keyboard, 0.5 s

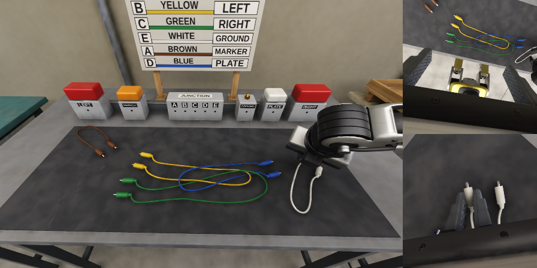R 283 349 285, 29 87 41, 82 1 -58, 12. L -106 -45 308, 0 100 0, 100 0 0, 110. Base. Head 0 43. Camera 385, 0 68 73, 100 0 0

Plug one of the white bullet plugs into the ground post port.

R> a31 r12 w36 q11 x12
